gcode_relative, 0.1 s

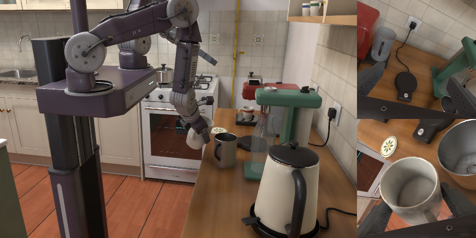R 349 96 111, 14 67 -73, 70 -58 -41, 83. L 364 348 355, 84 -21 -50, -9 -96 25, 110. Camera 474 -910 535, -19 92 -34, 98 20 0

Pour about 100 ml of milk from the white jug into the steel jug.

T1 G91 G1 X3.5 Y6.2 Z3.2 A1.3 B3.0 C-2.5 S72.5
